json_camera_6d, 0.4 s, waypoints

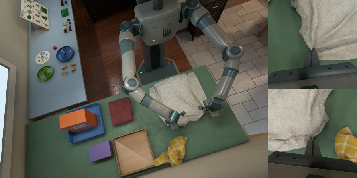R 291 275 1175, 16 37 91, 27 87 -40, 3. L 563 188 1163, 16 38 91, -27 -87 41, 3. Base. Camera 1244, -16 -37 -91
{"right": {"position": [0.291, 0.275, 1.175], "rotation": [0.950, -0.311, -0.036, 0.271, 0.874, -0.404], "gripper": 0.003}, "left": {"position": [0.563, 0.188, 1.163], "rotation": [-0.950, 0.311, 0.040, -0.269, -0.873, 0.407], "gripper": 0.003}, "base": [0.000, 0.000, 0.000]}

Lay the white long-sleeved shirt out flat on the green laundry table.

{"right": {"position": [0.291, 0.275, 1.175], "rotation": [0.950, -0.310, -0.037, 0.270, 0.874, -0.403], "gripper": 0.015}, "left": {"position": [0.563, 0.189, 1.163], "rotation": [-0.949, 0.311, 0.040, -0.269, -0.873, 0.407], "gripper": 0.000}, "base": [0.000, 0.000, 0.000]}
